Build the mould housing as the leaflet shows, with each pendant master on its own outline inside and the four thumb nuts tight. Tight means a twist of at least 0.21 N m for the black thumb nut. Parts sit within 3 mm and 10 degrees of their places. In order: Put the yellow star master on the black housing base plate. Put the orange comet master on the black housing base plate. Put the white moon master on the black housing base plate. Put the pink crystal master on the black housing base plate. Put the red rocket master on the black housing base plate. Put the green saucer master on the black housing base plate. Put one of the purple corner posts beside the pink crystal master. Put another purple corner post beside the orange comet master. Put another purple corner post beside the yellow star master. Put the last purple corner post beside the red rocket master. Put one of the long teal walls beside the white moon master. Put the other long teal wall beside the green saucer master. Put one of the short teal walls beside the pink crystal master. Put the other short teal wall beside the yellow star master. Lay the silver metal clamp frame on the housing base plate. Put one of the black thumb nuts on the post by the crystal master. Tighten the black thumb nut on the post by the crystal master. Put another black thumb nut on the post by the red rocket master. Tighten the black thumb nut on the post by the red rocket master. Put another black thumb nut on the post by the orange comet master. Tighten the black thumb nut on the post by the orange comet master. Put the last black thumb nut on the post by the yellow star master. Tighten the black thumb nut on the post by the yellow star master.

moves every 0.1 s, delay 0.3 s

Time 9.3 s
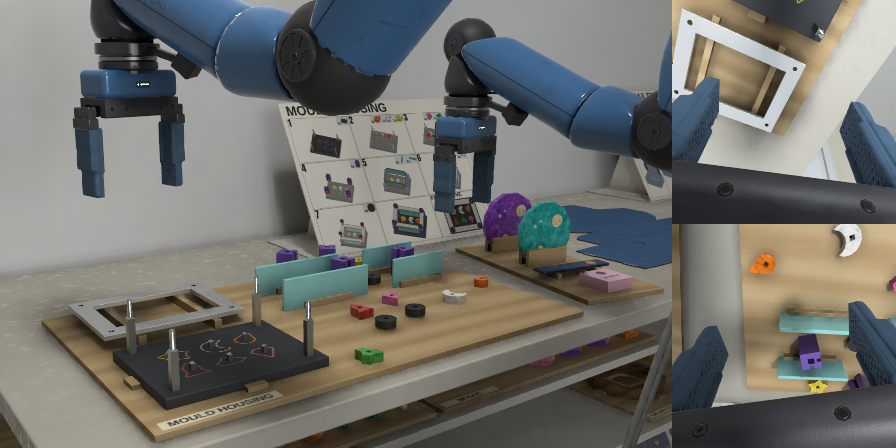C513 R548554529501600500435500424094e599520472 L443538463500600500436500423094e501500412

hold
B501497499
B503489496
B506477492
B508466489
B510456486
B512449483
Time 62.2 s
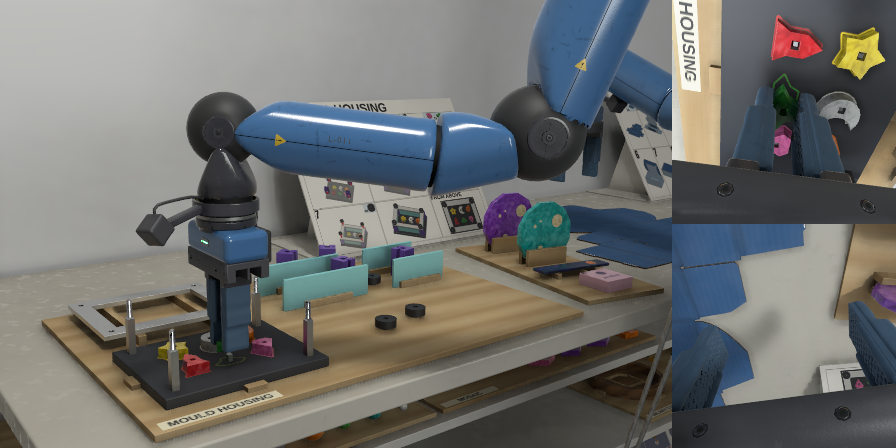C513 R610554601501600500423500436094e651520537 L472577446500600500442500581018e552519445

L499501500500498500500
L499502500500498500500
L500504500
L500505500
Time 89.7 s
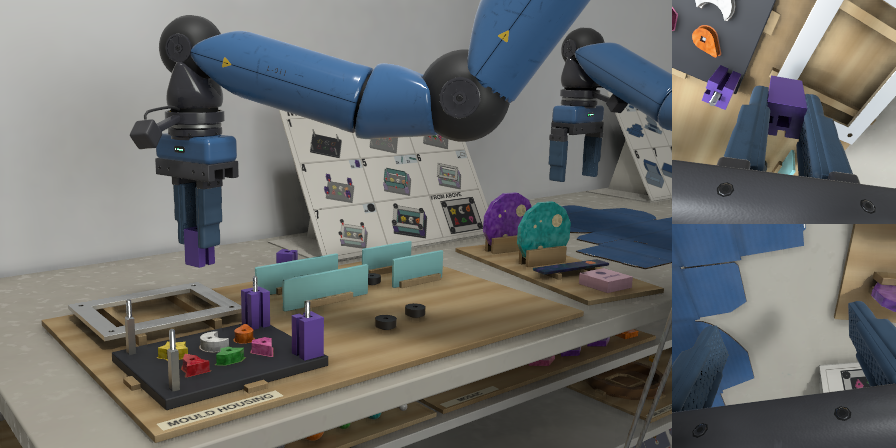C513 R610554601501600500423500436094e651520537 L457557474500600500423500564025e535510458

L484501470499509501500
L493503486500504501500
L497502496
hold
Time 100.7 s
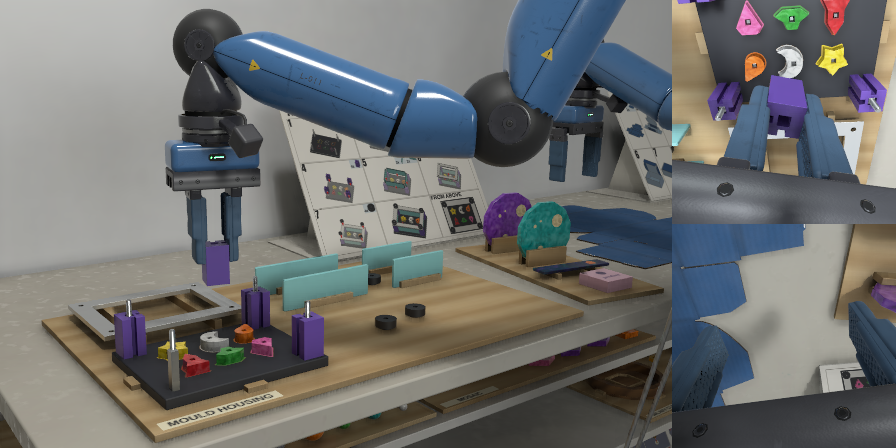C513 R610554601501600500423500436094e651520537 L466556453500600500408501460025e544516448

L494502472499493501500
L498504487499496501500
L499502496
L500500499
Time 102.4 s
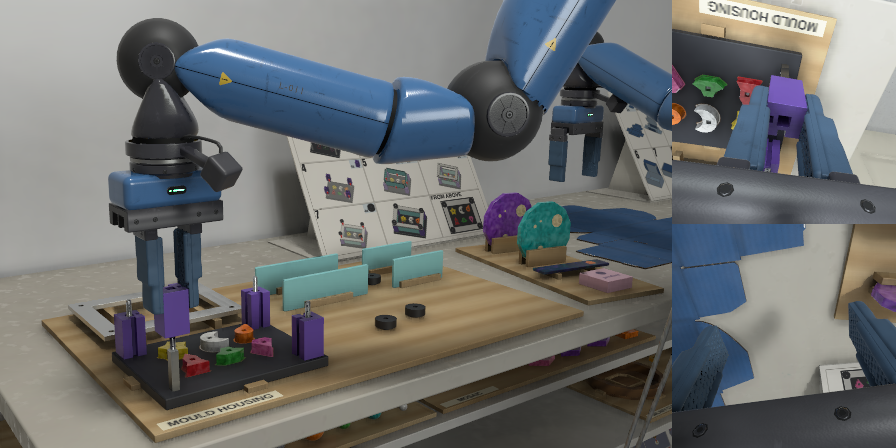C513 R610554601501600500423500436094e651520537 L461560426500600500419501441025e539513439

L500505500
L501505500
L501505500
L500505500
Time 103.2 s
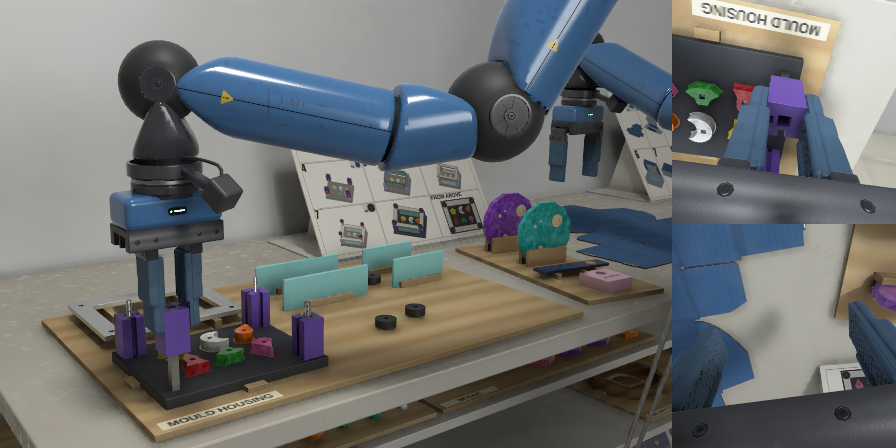C513 R610554601501600500423500436094e651520537 L461565427501600500419501441025e539513439

hold
L501504500
L501509500
L500512500
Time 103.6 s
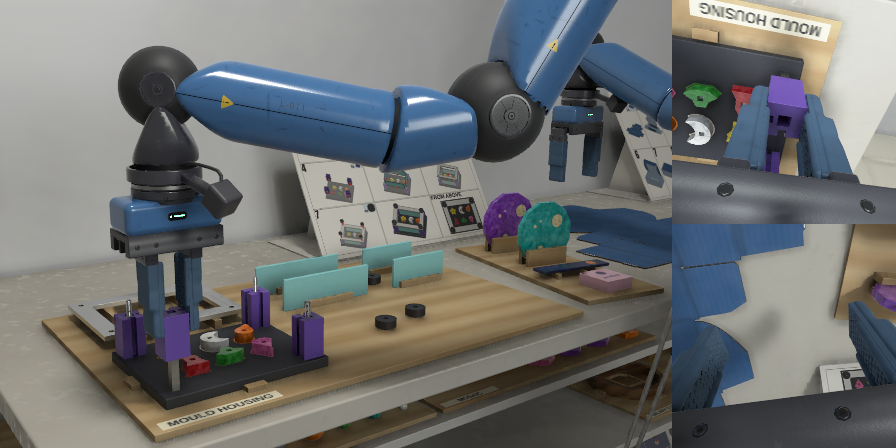C513 R610554601501600500423500436094e651520537 L461566427500600500419501441025e540513439

L500512500
L500511500
L501510500
L501508500
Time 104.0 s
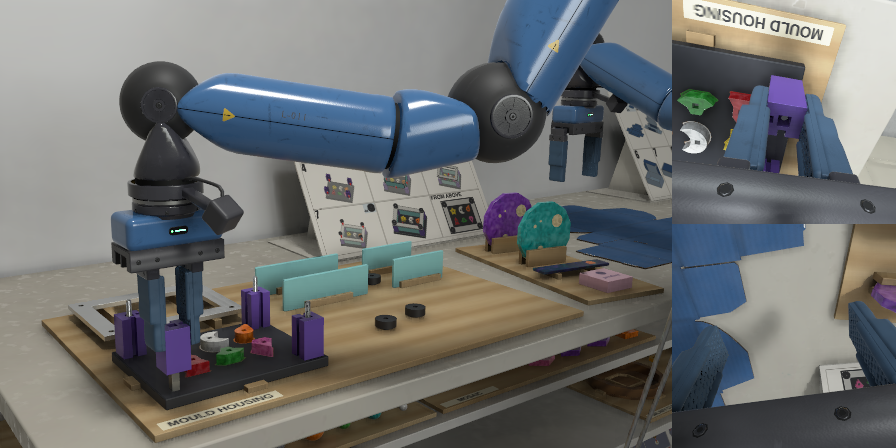C513 R610554601501600500423500436094e651520537 L461570427501600500419501441025e540513439

L501506500500500500514
L500503500500500500510
hold
hold
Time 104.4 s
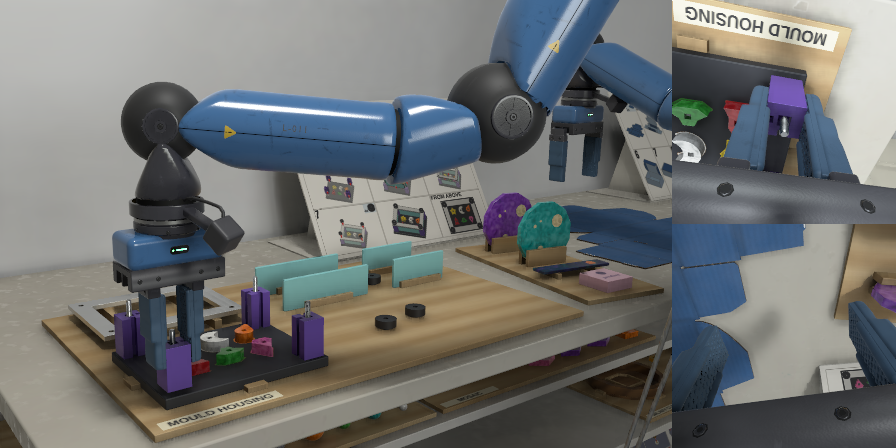C513 R610554601501600500423500436094e651520537 L461574426500600500419500441025e540513439

hold
hold
hold
L500495499
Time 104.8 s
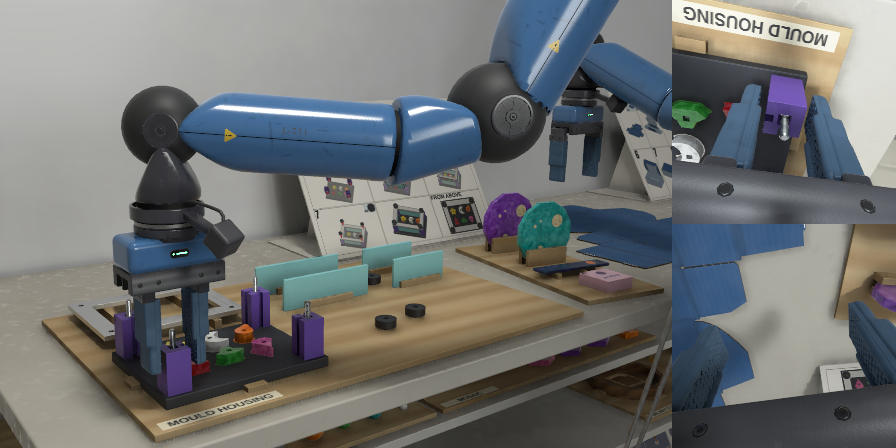C513 R610554601501600500423500436094e651520537 L461575427500600500419500441035e540513439

L500488499
L500477500
L501470501500500500491
L502476503500499500500
L503487508500496500500
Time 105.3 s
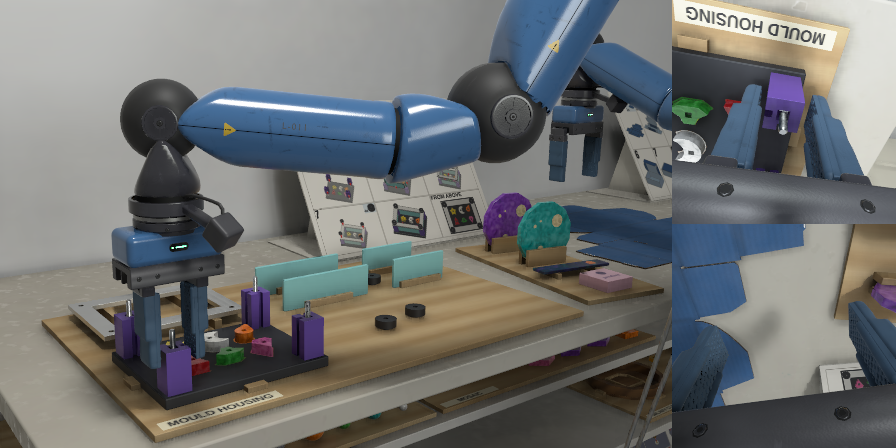C513 R610554601501600500423500436094e651520537 L461573426500600500419500441035e540513439

L507495522500490500500
L512499537500484500500
L516500549500478500500
L519499557500474499500
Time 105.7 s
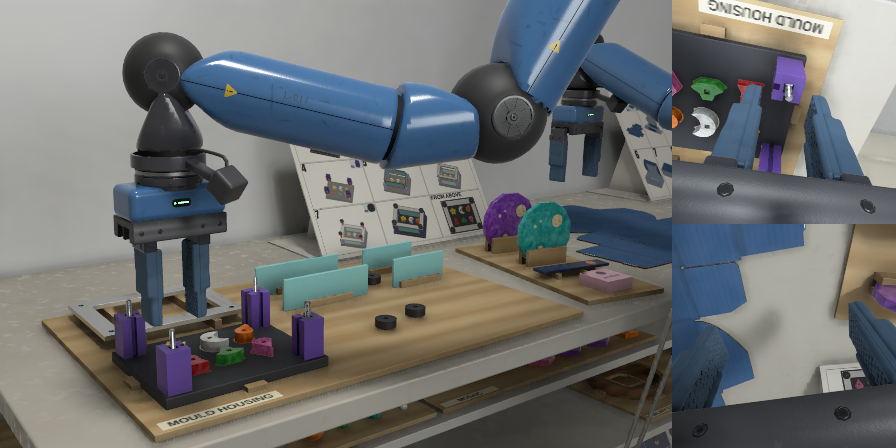C513 R610554601501600500423500436094e651520537 L461563428500600500421500439035e540514440

L521499560501473499500
L520500560501473500500
L520501560500473500500
L520500560500473500500
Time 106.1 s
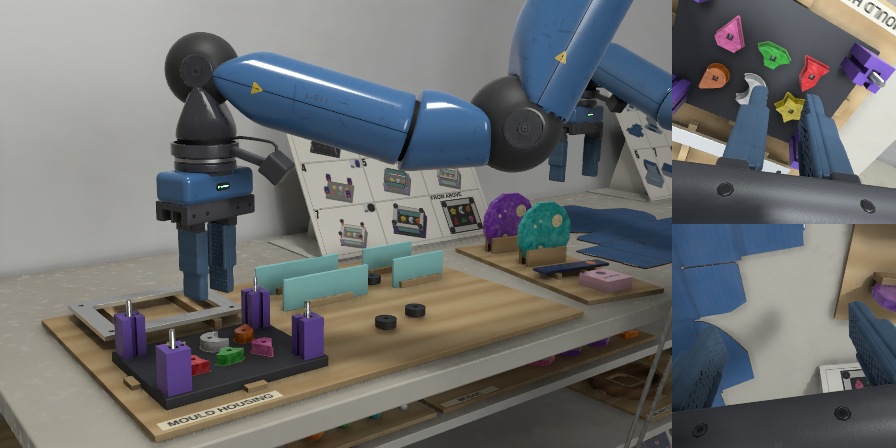C513 R610554601501600500423500436094e651520537 L468562448500600500444500417026e547517447

L520500559501473500500
L520500560501472500500
L520500561501472500500
L519500562501473500500
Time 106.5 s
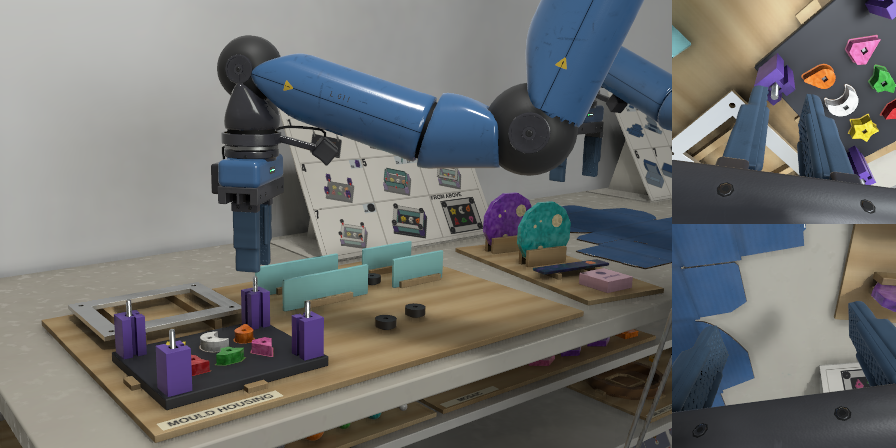C513 R610554601501600500423500436094e651520537 L477562475500600499482499402026e553519454

L520500561501473500500
L520502559501473500500
L516510551501477500500
L512517541501482500500
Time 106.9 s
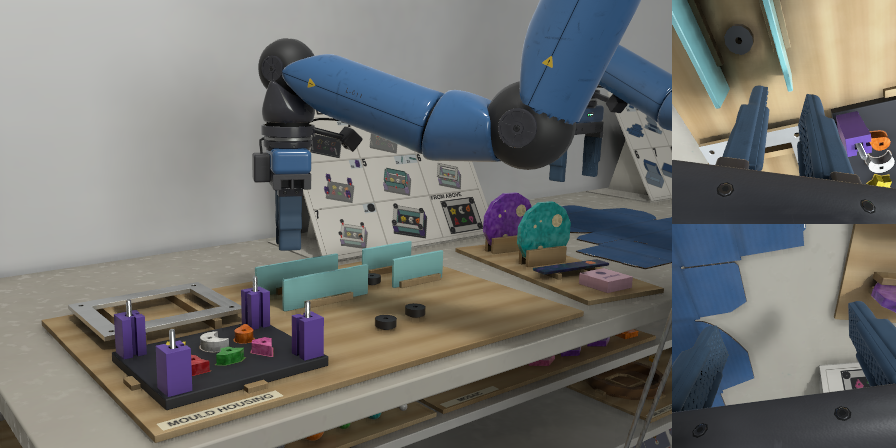C513 R610554601501600500423500436094e651520537 L486563501500600500524500403026e554518462

L507517524501489500500
L502512510
L500506503501499500500
hold
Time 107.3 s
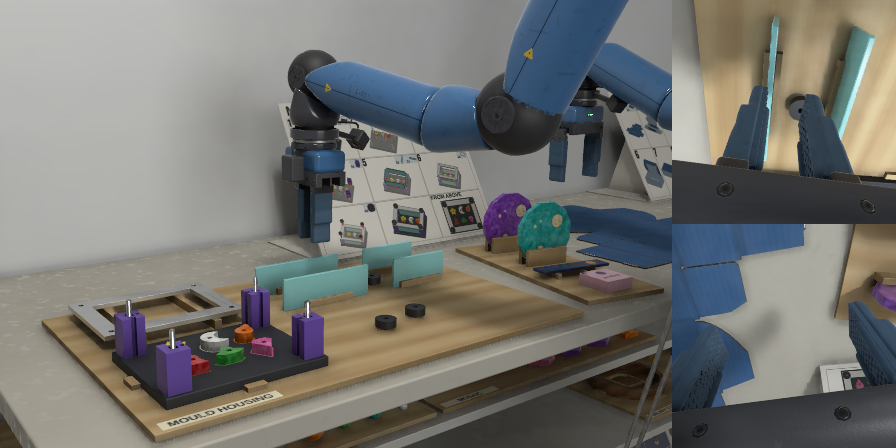C513 R610555601501600500423500436094e651520537 L493567524499600499556500417026e553515471

hold
hold
L500502499
L499505498
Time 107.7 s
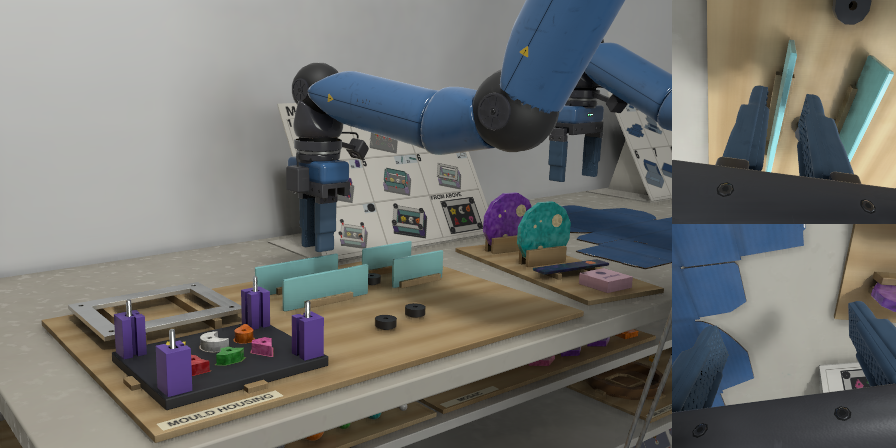C513 R610554601501600500423500436094e651520537 L494570527500600500559500419026e552515473

L499514498
L499522499
L500520500
L500512500500500500500
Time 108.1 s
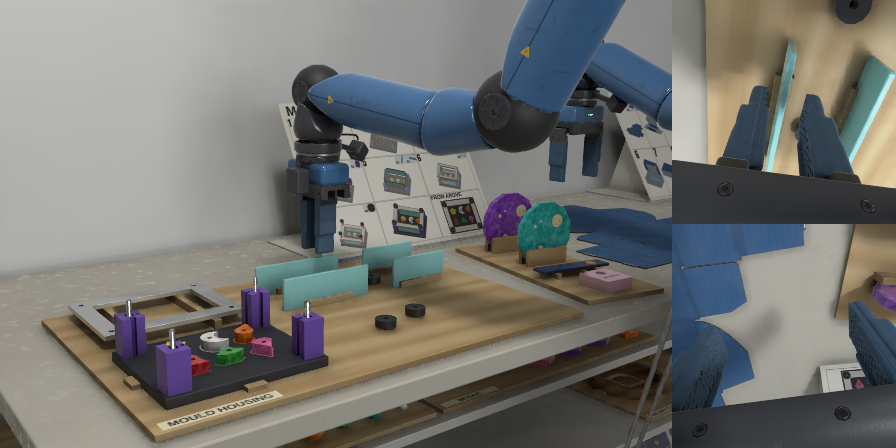C513 R610555601501600500423500436094e651520537 L494571526499600500559501419026e553515472

L500505500
L500501500
hold
L500500500500500500474
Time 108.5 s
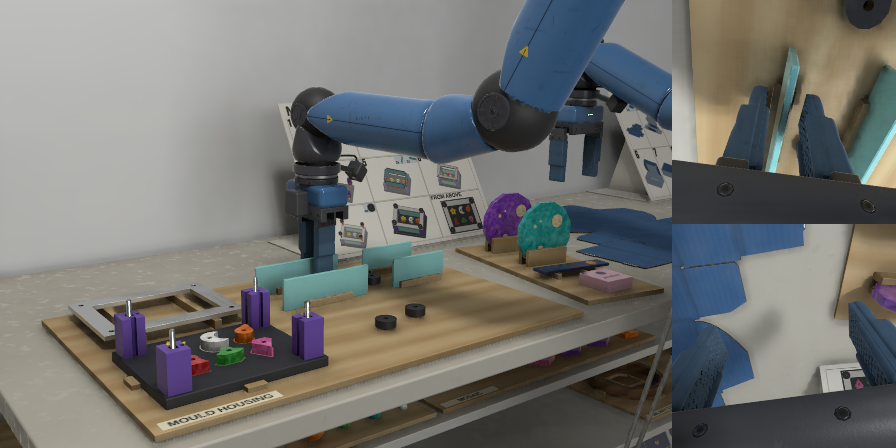C513 R610554601501600500423500436094e651520537 L493579526500600500559500419026e552515472

hold
hold
hold
hold
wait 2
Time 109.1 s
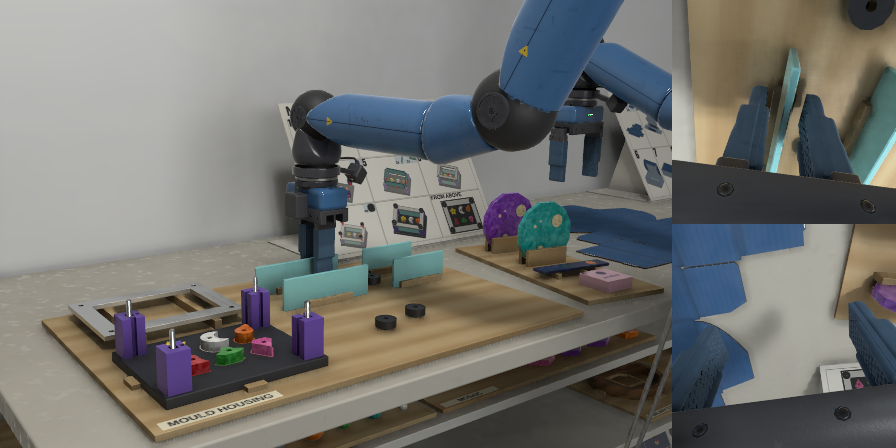C513 R610554601501600500423500436094e651520537 L493580526500600500559500419026e552514473

hold
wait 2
L500494500
L500487500
L500475497
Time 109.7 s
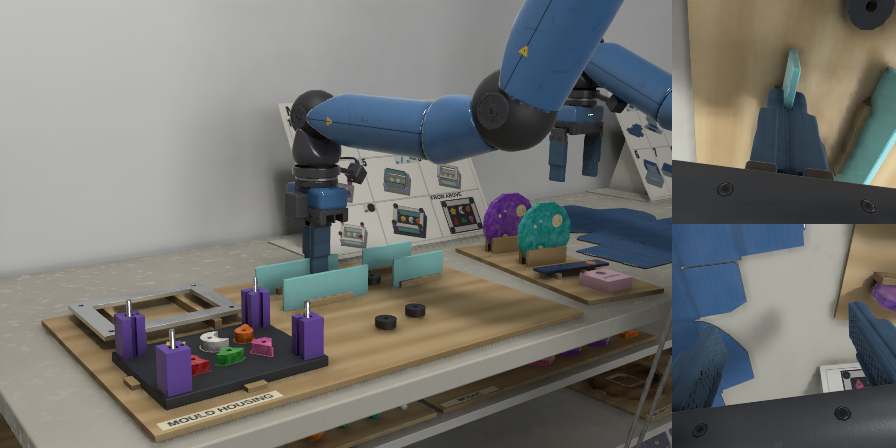C513 R610554601501600500423500436094e651520537 L493580526500600500559500419004e552514473

L498465492
L491461479
L484463465
L478475452
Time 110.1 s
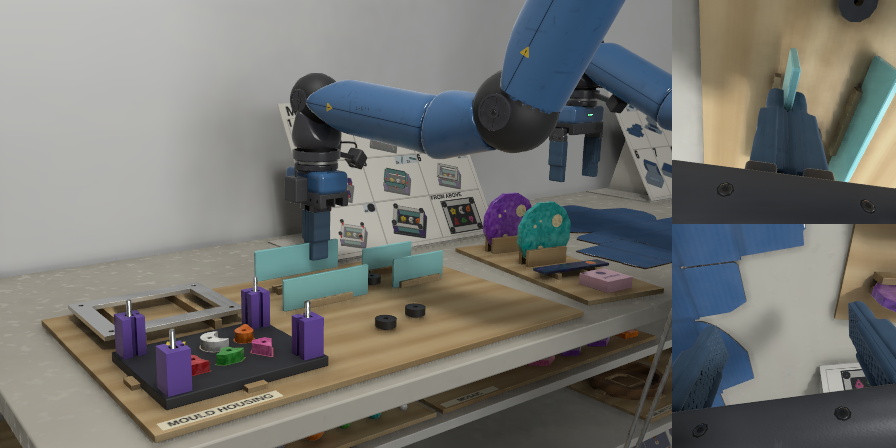C513 R610555601501600500423500436094e651520537 L493572525500600500559501419004e552515472

L474489443
L473497440
L473499441
L474500441
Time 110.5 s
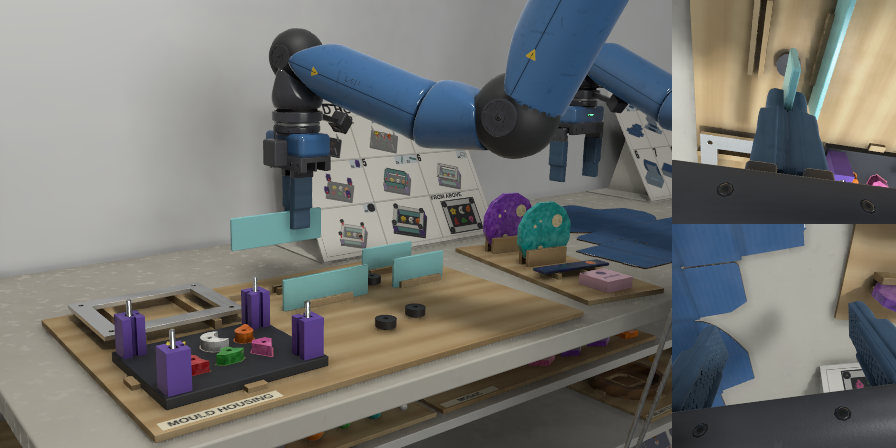C513 R610555601501600500423500436094e651520537 L486559509500600501559501419004e551516467

L475500442
L477500449
L481500458
L487505474
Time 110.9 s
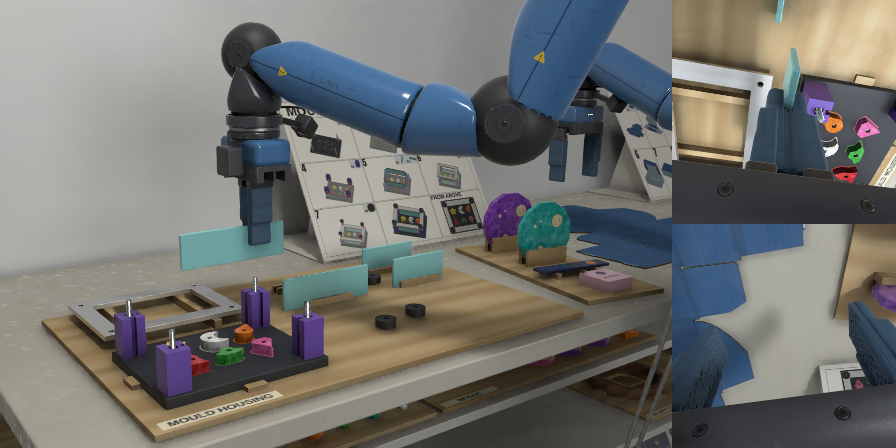C513 R610554601501600500423500436094e651520537 L474558483500600501559501419004e548517458

L494511488
L498513496
L500511499500499500500
hold
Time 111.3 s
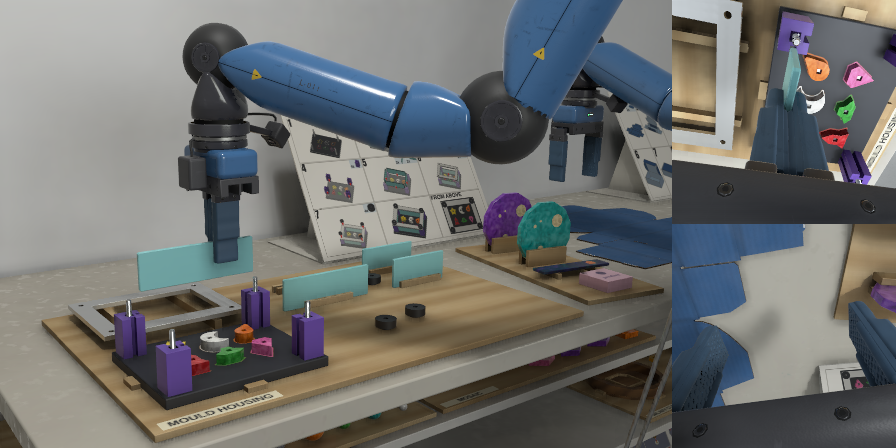C513 R610554601501600500423500436094e651520537 L467560467500600500559500419004e544515453

L500501500
hold
hold
hold
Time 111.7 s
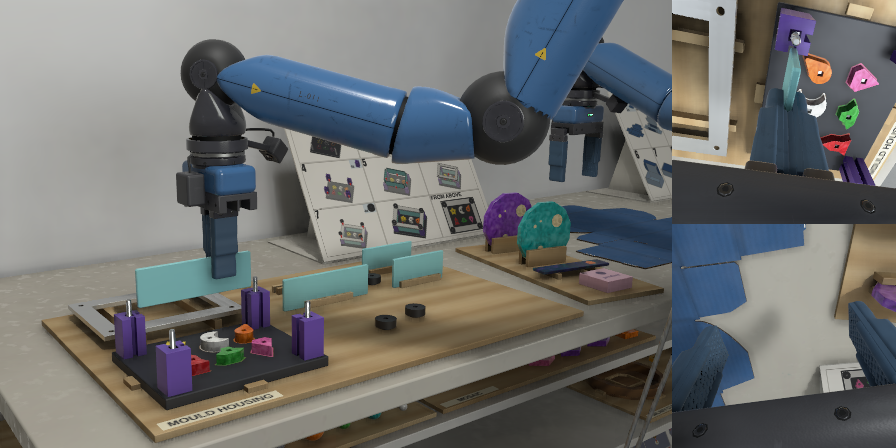C513 R610554601501600500423500436094e651520537 L467564467500600500560500420004e545516452

L500501501
L500502500
L500503500
L500504499
L500504500
L500503500
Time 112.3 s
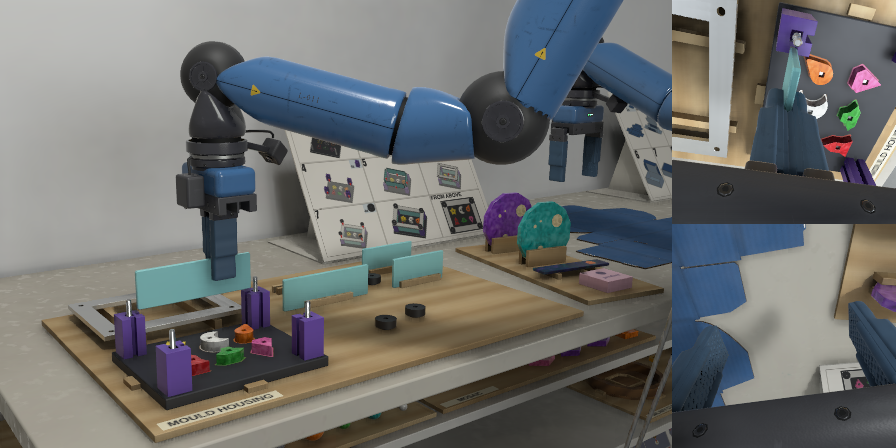C513 R610555601501600500423500436094e651520537 L467564467500600500560500420004e545516452

L500503500
L500504500
L501503499500500501500
L501501499
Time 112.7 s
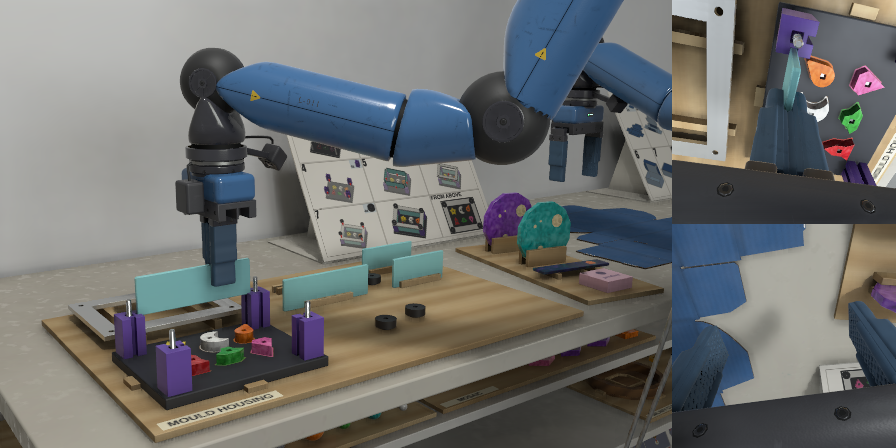C513 R610554601501600500423500436094e651520537 L467566467500600500560500420004e545516452

L500500500
L500500500
L500500500
hold
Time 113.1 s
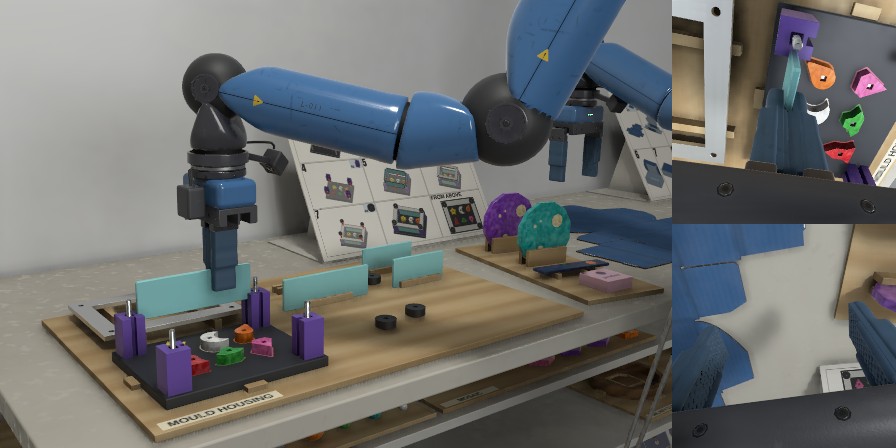C513 R610554601501600500423500436094e651520537 L467567467499600500560501420004e545516452

L500500500
L500504500
L501509499
L501511499
L500512500
L500513500
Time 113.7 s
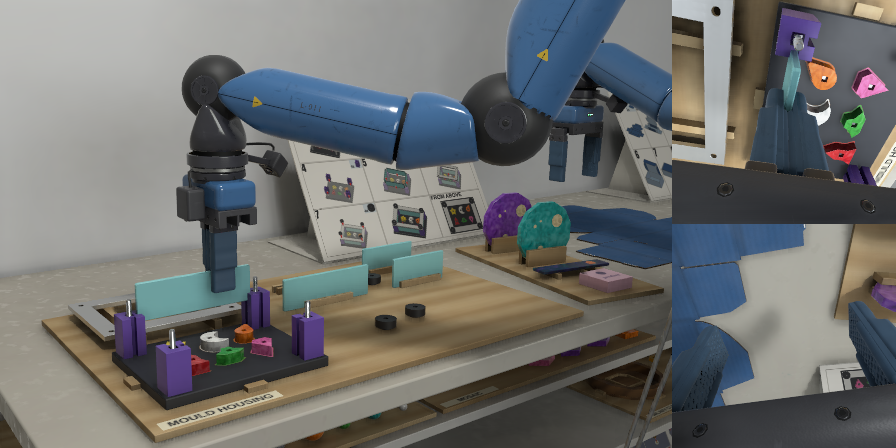C513 R610554601501600500423500436094e651520537 L467568467499600500560501420004e545516452

L500511500
L500508500
L501506501500500500514
L500503501500500500510
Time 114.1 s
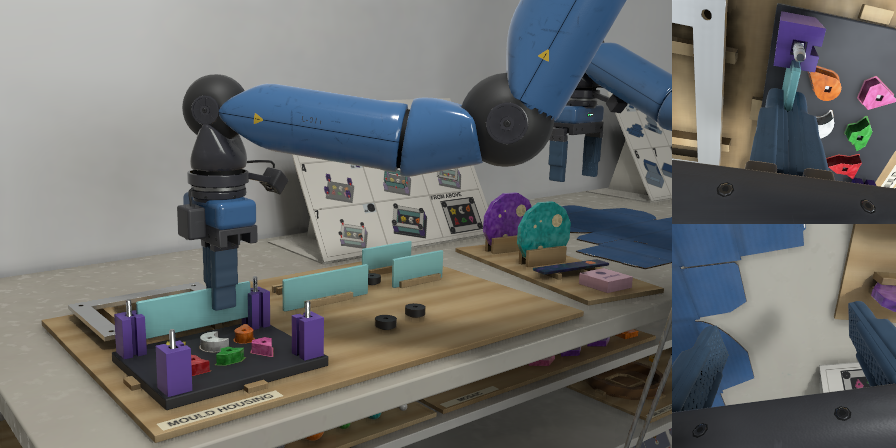C513 R610554601501600500423500436094e651520537 L467574466500600500560500420004e546516452

L500501500
hold
hold
hold
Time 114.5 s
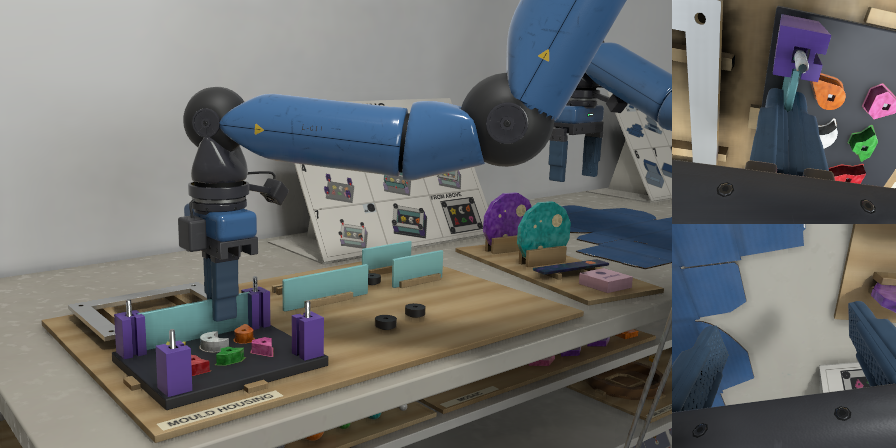C513 R610554601501600500423500436094e651520537 L467577467500600500560500420004e545516452

L500498500
L500494500
L500487500
L500476500
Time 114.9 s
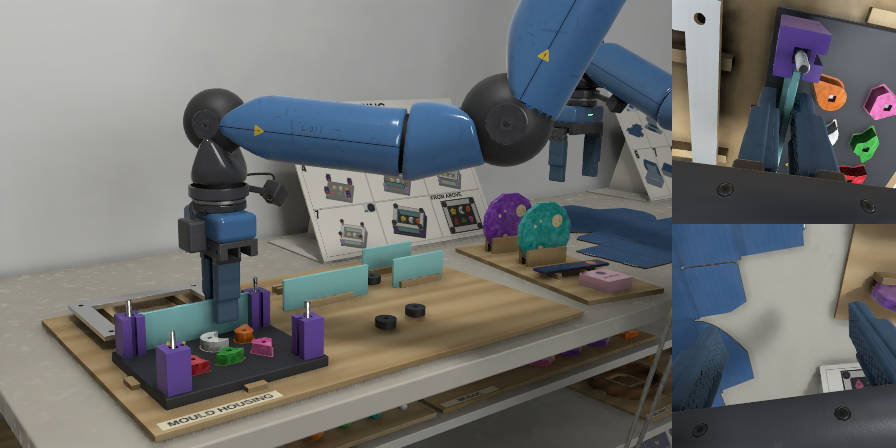C513 R610555601501600500423500436094e651520537 L467577467500600500560500420014e546516452

L502468502500500500512
L508473509
L516483518
L527492531
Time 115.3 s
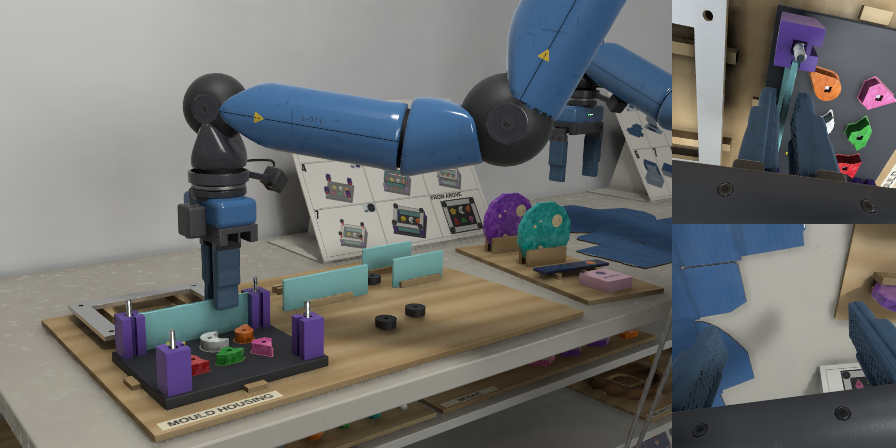C513 R610554601501600500423500436094e651520537 L467571467499600500560501420014e546516452

L536498542
L541500547
L543500548
L543501548500501499500
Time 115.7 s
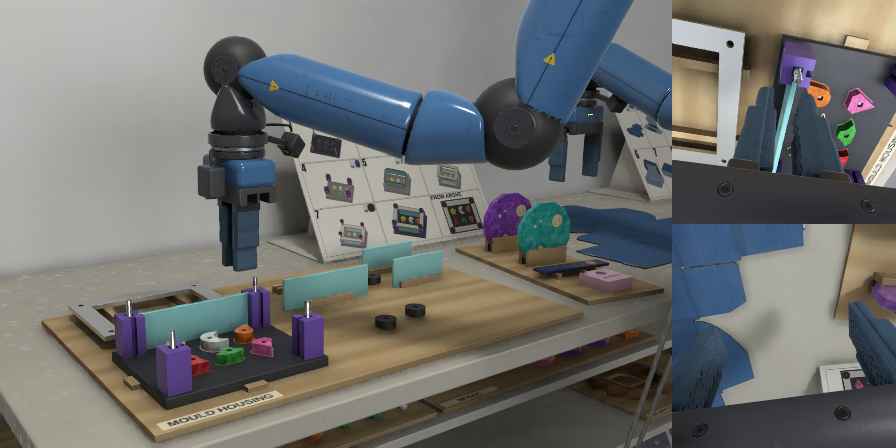C513 R610554601501600500423500436094e651520537 L474563475499600500560501420025e550518454

L541504547
L535510541
L528517533
L517517520
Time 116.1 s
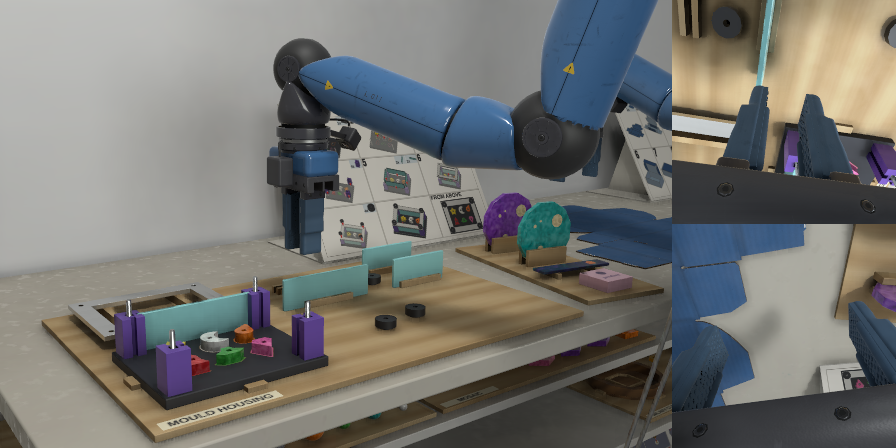C513 R610555601501600500423500436094e651520537 L492563496499600500559500419026e560520458

L507512509
L502506502
hold
hold
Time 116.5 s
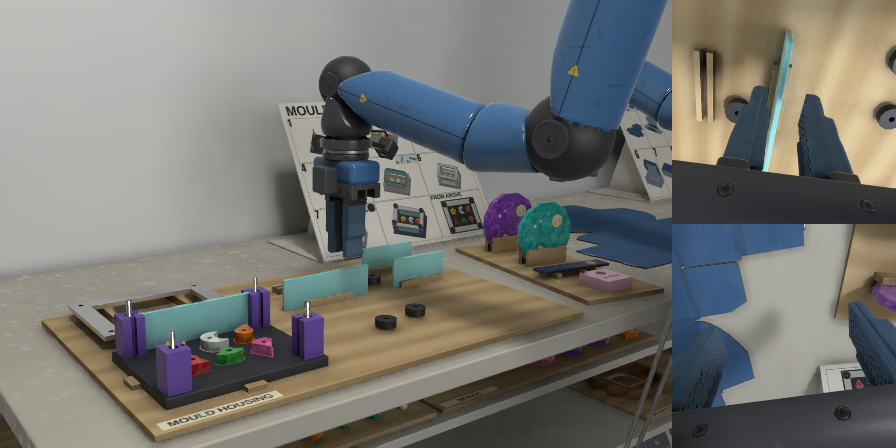C513 R610555601501600500423500436094e651520537 L504569510500600499559500419026e565521460

hold
L499501500
L498505499
L498514499
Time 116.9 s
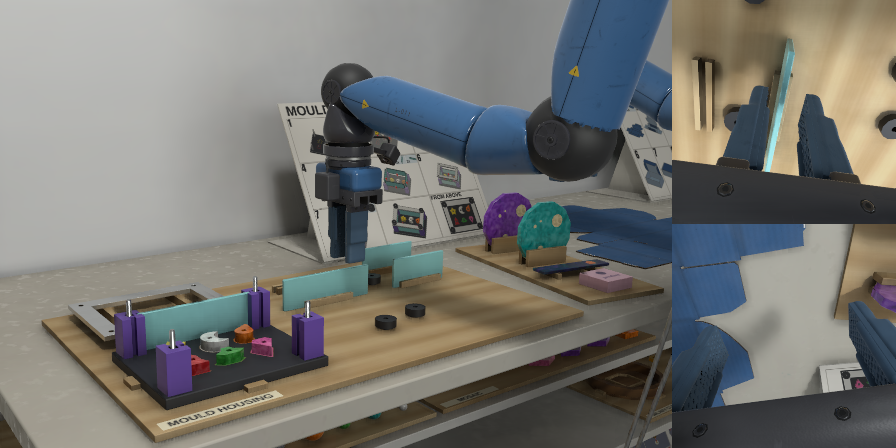C513 R610554601501600500423500436094e651520537 L505570511500600500559500419026e565521460

L499522499
L500520500
L500513500
L500505500
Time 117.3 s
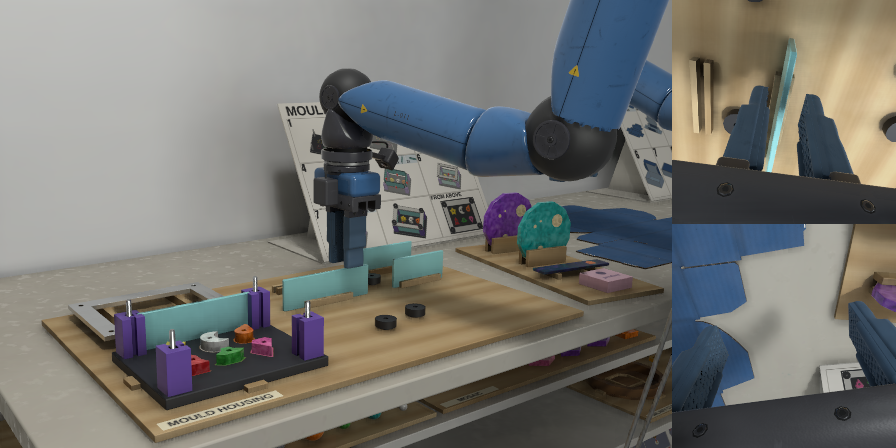C513 R610554601501600500423500436094e651520537 L504573511500600500559500419026e565521460

hold
hold
L500500500500500500474
hold
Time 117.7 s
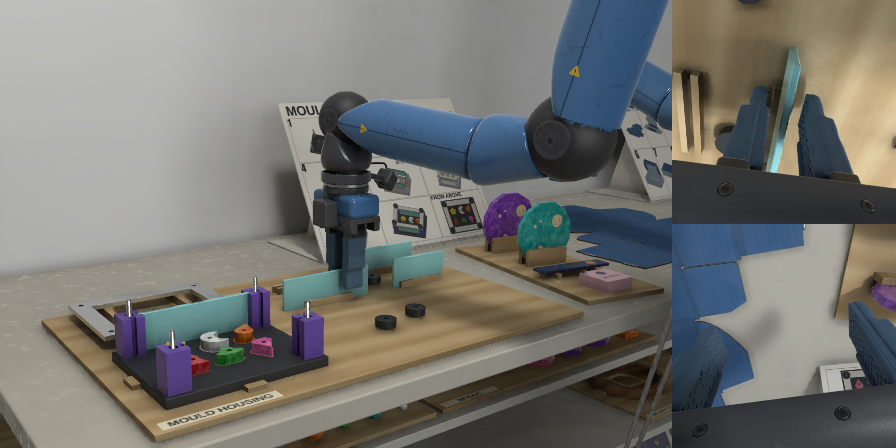C513 R610554601501600500423500436094e651520537 L504580511500600500559500419026e565521460

hold
hold
hold
hold
hold
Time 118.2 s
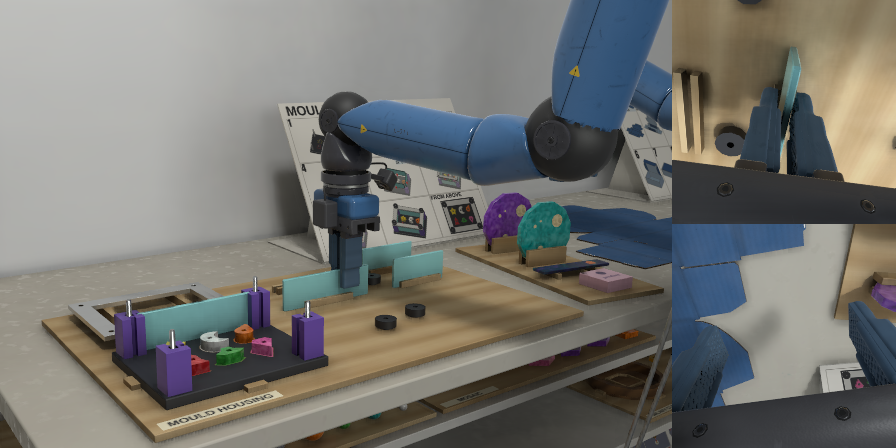C513 R610554601501600500423500436094e651520537 L504580511500600500559500419005e565521460

hold
L500493500
L500485499
L500472497
L498462491
L492460475
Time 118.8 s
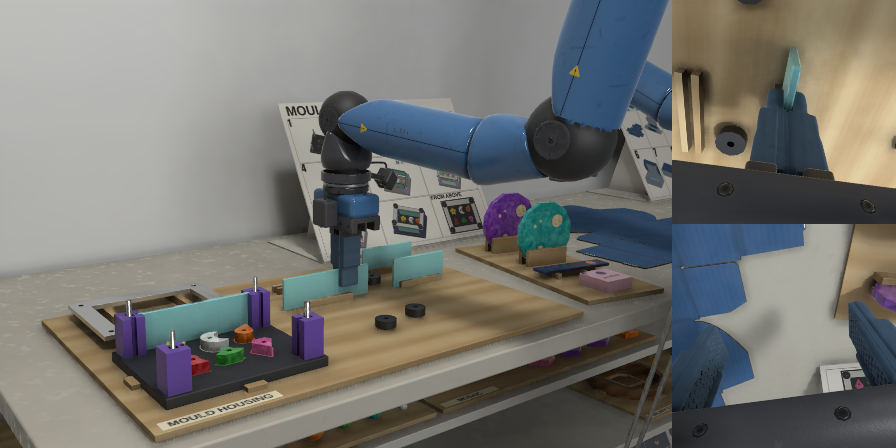C513 R610554601501600500423500436094e651520537 L504578511500600500559500419004e565521460

L487465458
L483479444
L481492437
L480498434
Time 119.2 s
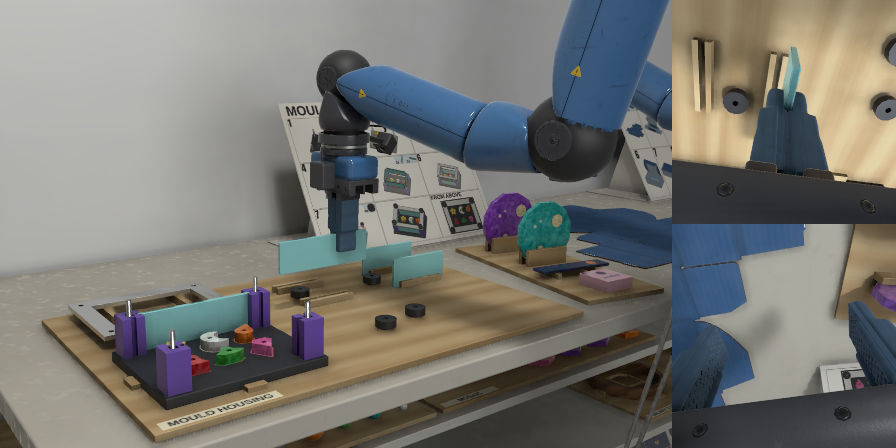C513 R610555602501600500423500436094e651520537 L503564506500600500559501419004e565521458

L480500433499499500500
L479501433
L480501434
L482500440
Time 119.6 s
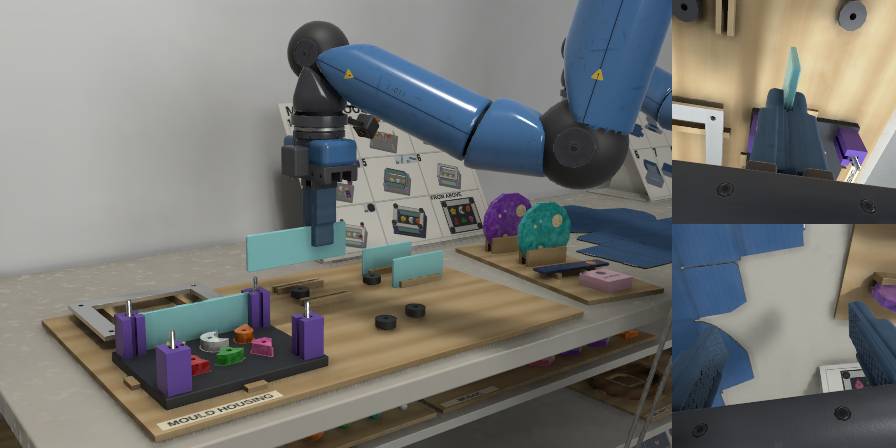C513 R610554601501600500423500436094e651520537 L495558480500600501559501419004e566522452

L486501450
L491505468
L496510485
L499513496
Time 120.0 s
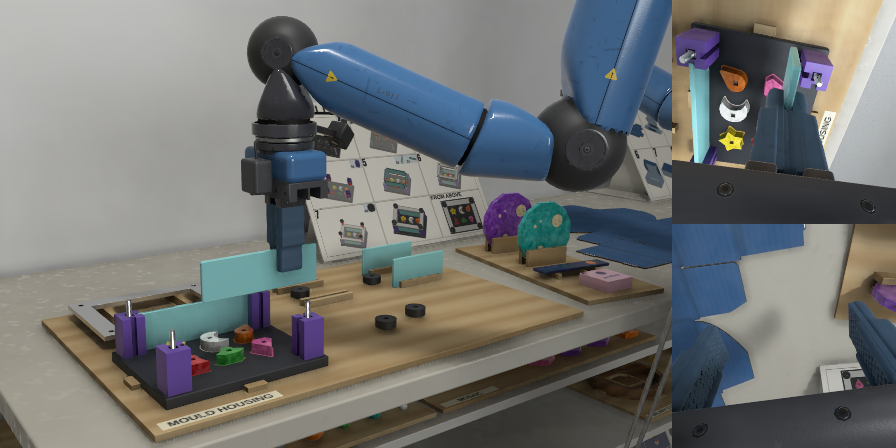C513 R610554601501600500423500436094e651520537 L486558452500600501560501420004e562522447

L500512500
L500507500
hold
hold
